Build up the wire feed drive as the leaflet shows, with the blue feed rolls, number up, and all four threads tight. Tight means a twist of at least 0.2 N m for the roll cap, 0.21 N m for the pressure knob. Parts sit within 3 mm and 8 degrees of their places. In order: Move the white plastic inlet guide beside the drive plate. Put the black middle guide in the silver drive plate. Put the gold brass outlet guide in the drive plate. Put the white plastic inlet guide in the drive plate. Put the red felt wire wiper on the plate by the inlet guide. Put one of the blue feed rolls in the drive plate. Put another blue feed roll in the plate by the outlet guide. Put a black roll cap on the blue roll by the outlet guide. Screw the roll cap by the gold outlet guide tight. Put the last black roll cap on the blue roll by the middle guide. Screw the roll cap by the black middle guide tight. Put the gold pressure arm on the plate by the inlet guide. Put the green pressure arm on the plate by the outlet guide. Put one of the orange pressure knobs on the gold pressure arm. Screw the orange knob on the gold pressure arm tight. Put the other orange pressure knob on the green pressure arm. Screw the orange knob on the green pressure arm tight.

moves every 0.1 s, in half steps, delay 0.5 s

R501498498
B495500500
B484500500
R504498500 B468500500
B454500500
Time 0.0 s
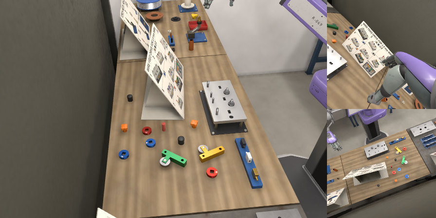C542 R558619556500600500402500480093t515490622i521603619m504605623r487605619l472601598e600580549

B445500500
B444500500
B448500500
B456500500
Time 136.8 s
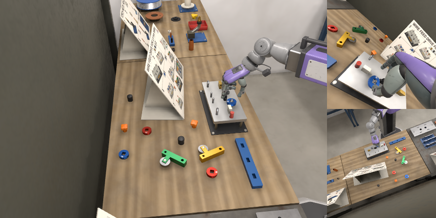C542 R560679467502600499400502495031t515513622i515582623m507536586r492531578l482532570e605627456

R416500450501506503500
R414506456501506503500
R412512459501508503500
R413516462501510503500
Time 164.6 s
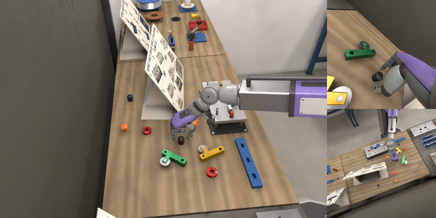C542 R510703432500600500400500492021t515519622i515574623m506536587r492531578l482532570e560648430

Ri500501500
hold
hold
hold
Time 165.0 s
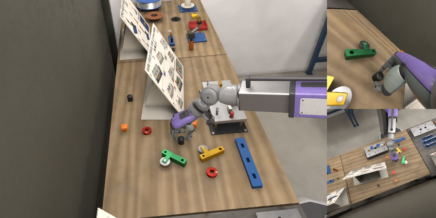C542 R510704432500600500400500492017t515522622i515572623m506536587r492531578l482532570e560648430

Rt500503500i501493499
Rt500505500i501492499
Ri500495500
Rt500504500i499500500
Rt500504500i500499500
Rt500504500i501496500
Rt499500500i500499500
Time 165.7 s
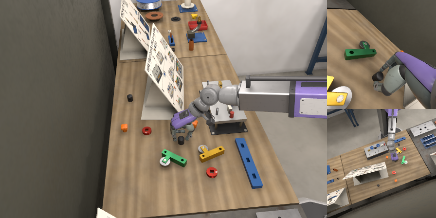C542 R510704432500600500400500492012t515525622i516567622m506536587r492531578l482532570e560648430

Rt500504498i500496499m500500499r500500499l501500500
Rt501509497i501491498m500498496r500499496l501499497
Rt501511497i501490498l502499496
Rm500498496r500499496
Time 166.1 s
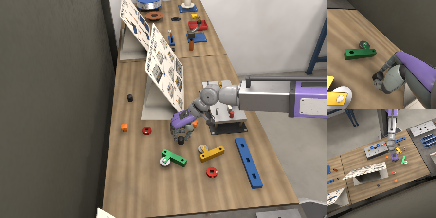C542 R510704432500600500400500492008t515528622i515567623m506536587r492531578l482532570e560648430

Rm500498496r500499496l502500496
Rm500498496r500499496l501499496
Rm500499496r500499496l501499496
Rm501499496r500499496l501499496
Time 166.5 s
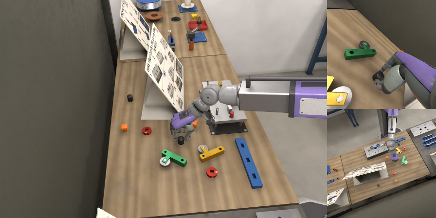C542 R510704432500600500400500492006t515529622i515565622m506535584r492531575l482532567e560648430

Rm501499496r500499496l501500497
Rm500499496r500499496l501500497
R503494499m500499496r500499496
R503490499
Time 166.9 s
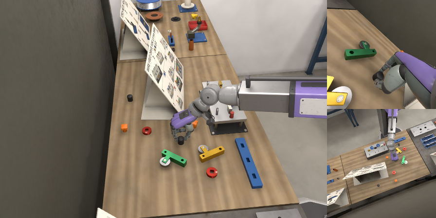C542 R510704432500600500400500492005t515529622i515566623m506533579r492530571l483530562e560648430

R502486501m500500497r500500497l500501499
R502486501
R502488501
R501492498m500501498r499501498
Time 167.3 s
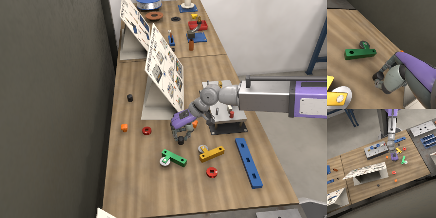C542 R510703432500600500400500492004t515529622i515566623m507532574r492528567l484530558e560648430

hold
hold
R502498501
hold
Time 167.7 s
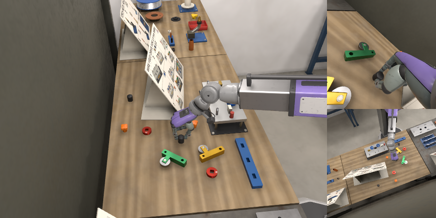C542 R510701432500600500400500492004t515529622i515566623m507532572r492528565l483531557e560646430

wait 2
R503490502
R505478503
R508462507
R509452508
R511440509t502509497
R511432509
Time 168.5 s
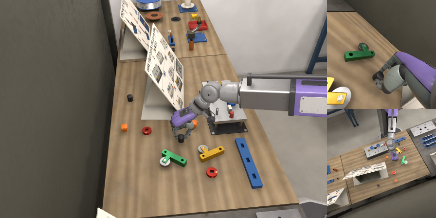C542 R510701432500600500400500492005t515529622i515566623m507533570r492529564l483531557e561645430

R512430512
R514434515
R525446524
R535458535
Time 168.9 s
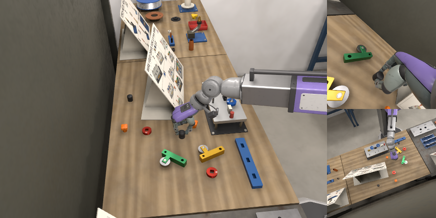C542 R512693434500600500400500492005t515529622i515566623m507533570r492529564l483531557e562638431

R542470543
R541476548
R546478551
R548476552
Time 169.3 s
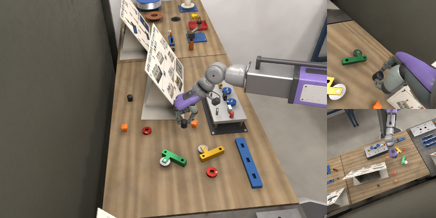C542 R514680436500600500400500492005t516529621i515566623m507533570r492529564l483531557e565627433

R549476550
R548480552
R546486551
R548490552
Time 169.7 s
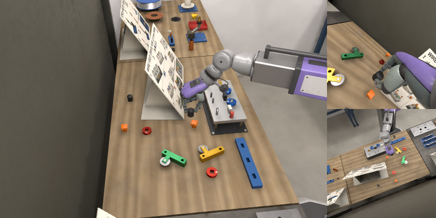C542 R522674445500600500400500492005t516529621i515566623m507533570r492529564l483531557e573623441

R548494552
R548498552
R550500553
R550502553
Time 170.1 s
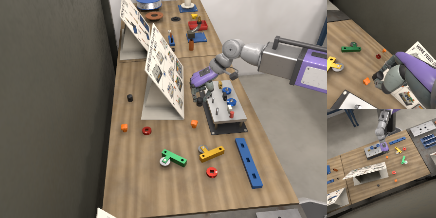C542 R532670455500600500400500492005t516529621i515566623m507533570r492529564l483531557e581620449

R550500553500500500500
R551500551
R551500551
R548502552
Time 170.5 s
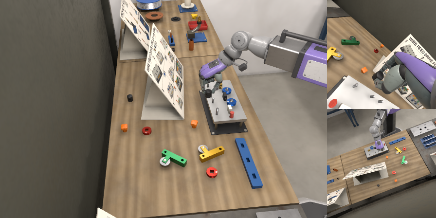C542 R541669466500600500400500492005t516529621i515566623m507533570r492529564l483531557e589619457

R548502552
R549502550
R543512544
R533524534
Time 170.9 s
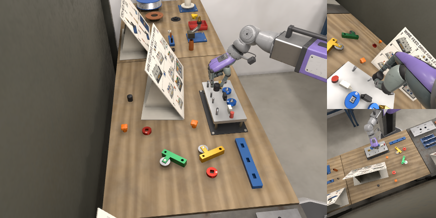C542 R551669477500600500400499492005t516529621i515566623m507533570r492529564l483531557e598620466

R518534520
R509538508
R500532500
R499524497
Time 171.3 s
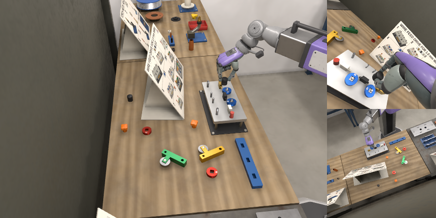C542 R561670487500600500400500492005t516529621i515566623m507533570r492529564l483531557e605621475

Rt500509498i501490498
R501502498
hold
R500500500
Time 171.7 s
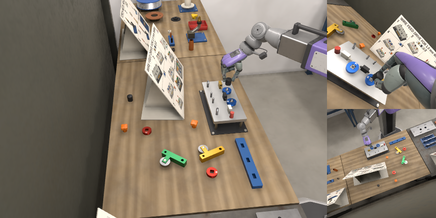C542 R564677491500600500400500492005t516529621i515566623m507533570r492529564l483531557e607626477

hold
hold
hold
hold
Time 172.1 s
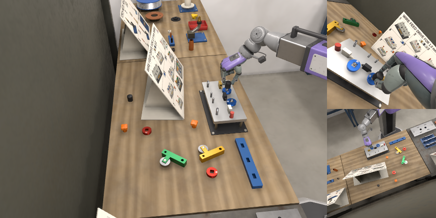C542 R564679491500600500400500492005t515529622i515565623m507533570r492529564l483531557e607628477

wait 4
R498498499
hold
R498500499
hold
R499500497
R499500497
R498502499
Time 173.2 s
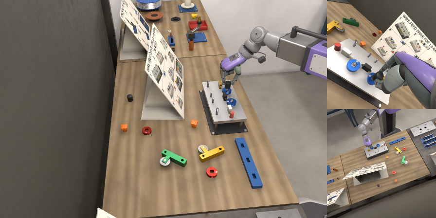C542 R564679491500600500400500492005t515529622i515565623m507533570r492529564l483531557e607628477

hold
R501502498
hold
R501502498
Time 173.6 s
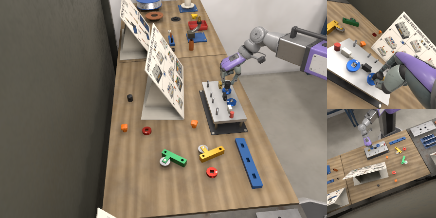C542 R564680491500600500400500492005t515529622i515565623m507533570r492529564l483531557e606628477

hold
R498502499
R498502499
R498504499
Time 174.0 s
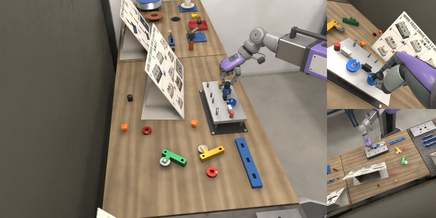C542 R564680491500600500400500492005t515529622i515565623m507533570r492529564l483531557e606628477

hold
hold
hold
hold
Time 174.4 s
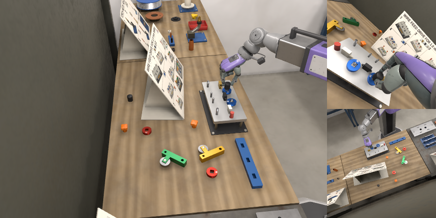C542 R564681491500600500400500492005t515529622i515565622m507533570r492529564l483531557e606629477

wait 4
Rt501511497i502489498r500500501
Rt501503499i501497499m500500502r500500502l500500502
Rt500495500i500505500m500501504r500500503l500500503
Rt498496500i502505500m500501504r500501503l500500503
Rt492498500i507502500m500501504r500501503l500500503
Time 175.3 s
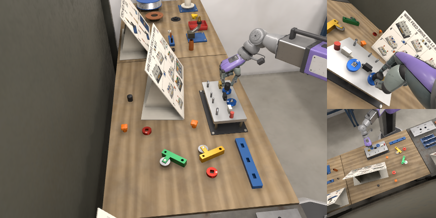C542 R563681491500600500400500492005t515529622i515565622m507533570r492529564l483531557e606629477

Rt486503500i512497500r500501503l500500503
Rt485507500i513493500m500500503r500500503
Rt491508500i508493500l500501502
Rt500509500i501492499m500501502r500500502
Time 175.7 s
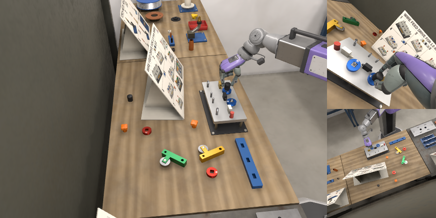C542 R563681491500600500400500492011t515525622i516568622m507534574r492529568l483531559e606629477

Rt506511499i495490498
Rt509511498i494489497m500501502l500500501
Rt509507499i495493498r500501501
Rt510506499i496494498
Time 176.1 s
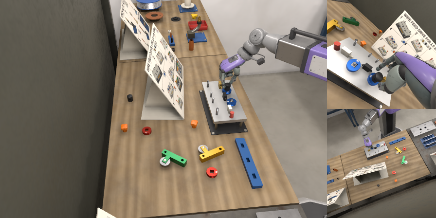C542 R563681491500600500400500492003t499530622i531563623m507534577r492530571l482531562e606629477

Ri495494499l500500501
Rt511507498i495494498
Rt512507498i494494498r499500501
Rt512508497i494493498
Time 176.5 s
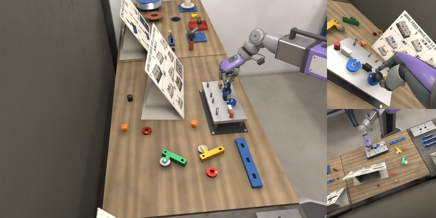C542 R563681491500600500400500492000t501534622i528558622m507535579r492530573l482532563e606629477

Rt512509497i494493498
Rt511511496i495492497m499500501
Rt510511496i497491498
Rt505500499i498503500
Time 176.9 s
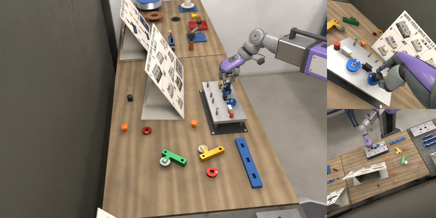C542 R563681491500600500400500492002t505531623i524561623m507535579r492531573l482532564e606629477

Rt503497499i499506500
Rt501497500i500506500
Rt496499500i505503500
Rt489502500i511499499
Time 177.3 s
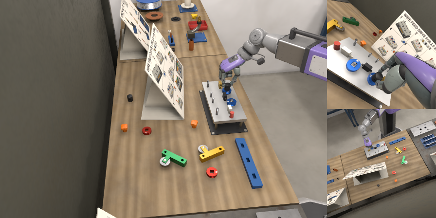C542 R563681491500600500400500492006t512528623i516563622m506535580r491531574l482532564e606629477

Rt486506500i514494500
Rt488507500i511493500
Rt496508500i504492499
Rt504510499i497491498
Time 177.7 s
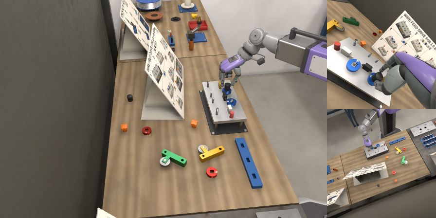C542 R563681491500600500400500492012t513524622i517569623m506535580r491531574l482532564e606629477

Rt508511498i493489497
Rt510508499
Ri495493498
Rt510506499i496494499
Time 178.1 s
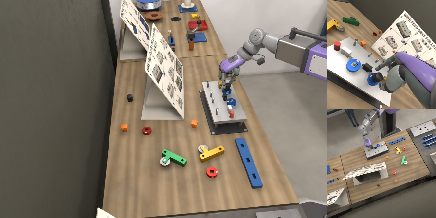C542 R563681491500600500400500492002t499532622i532562622m506535580r491531574l482532564e606629477

Rt511507498i495494498
Rt511507498i494494498
Rt512508497i494493497
Rt512509497i494493498
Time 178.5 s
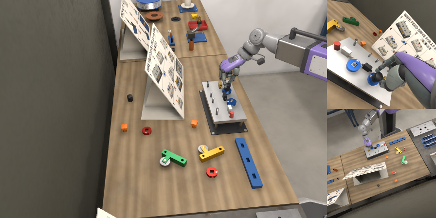C542 R563681491500600500400500492000t501534622i528559622m506535580r491531574l482532564e606629477

Rt512510497i495492498
Ri496491498
Rt505500499i497501500
Rt503498499i499504500
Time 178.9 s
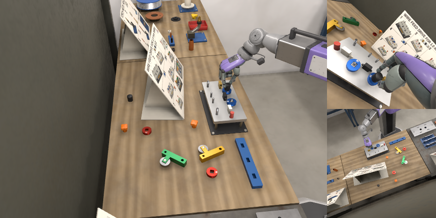C542 R563681491500600500400500492004t506530622i523562622m506535580r491531574l482532564e606629477

Rt502497499i500505500
Rt498498500i502504500
Rt492501500i508501500
Rt486505500i513496500
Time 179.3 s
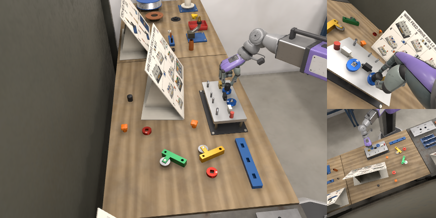C542 R563681491500600500400500492007t513527623i516564623m506535580r491531574l482532564e606629477

Rt486507500i513493500
Rt493508500i507493500
Rt501509500i500492499
Rt507511499i494490498
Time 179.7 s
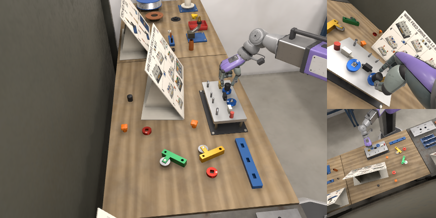C542 R563681491500600500400500492012t511525622i519569623m506535580r491531574l482532564e606629477

Rt509511498i494489497
Rt510507499i496493498
Ri496494498
Rt511507498i495494498
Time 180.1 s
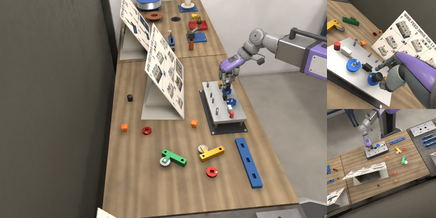C542 R563681491500600500400500492000t499533622i531560622m506535580r491531574l482532564e606629477

Rt511507498i494494498
Rt512507497i493494498
Rt512508497i493493498
Rt512509497i494492498
Rt511511497
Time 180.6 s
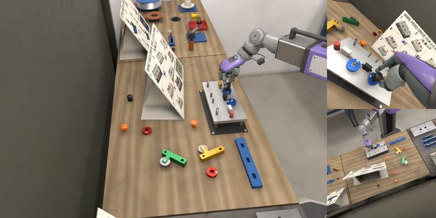C542 R563681491500600500400500492000t502533623i528559622m506535580r491531574l482532564e606629477

Ri498491498
Rt504499499i499503500
Rt502497499i499506500
Rt500497499i501506500
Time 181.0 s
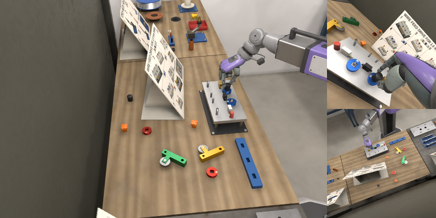C542 R563681491500600500400500492005t508529623i520563623m506535580r491531574l482532564e606629477

Rt495499500i506503500
R501500498t489503500i512498499
Rt486507500i514494499
Rt490508500i510492500
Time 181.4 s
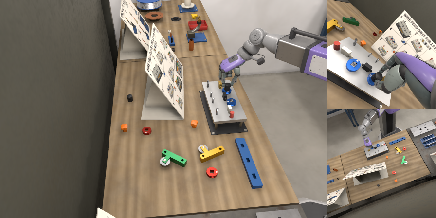C542 R563681491500600500400500492009t514526623i516565623m506535580r491531574l482532564e606629477

Rt497509499i502492499
Rt505510499i496490498
Rt508511499i493489498
Rt509507499i495493498
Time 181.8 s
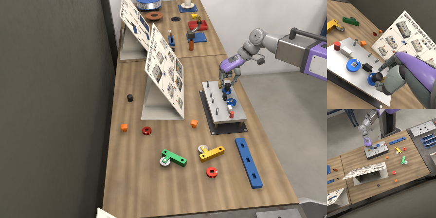C542 R563681491500600500400500492010t506526622i525567623m506535580r491531574l482532564e606629477

Rt509507499
Rt510507498i496494498
Rt511507498i495495498
Rt512507498i494495498
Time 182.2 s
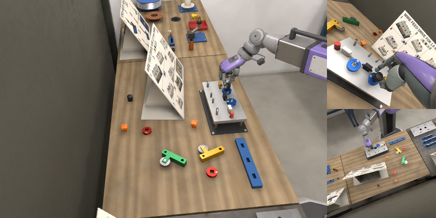C542 R564681491500600500400500492000t501534622i529558622m506535580r491531574l482532564e606629477

Rt512508498i493494498
Rt512509497i493493498
Rt512510497
Rt510511496i497491498
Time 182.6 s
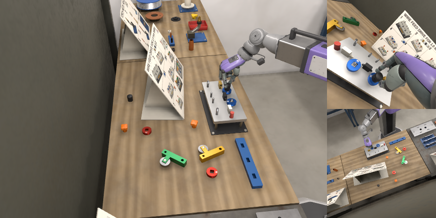C542 R563681491500600500400500492000t502532622i527559622m506535580r491531574l482532564e606629477

Rt505500499i498501500
Rt503497499i499504500
Rt502497500i500505500
Rt498498500i504504500
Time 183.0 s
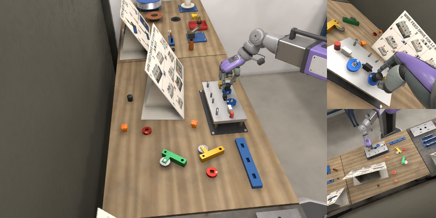C542 R564681491500600500400500492006t509528623i519564623m506535580r491531574l482532564e606629477

Rt490501500i509500500
Rt485505500i513495500
Rt486508500i512493500
Rt494509500i506492499
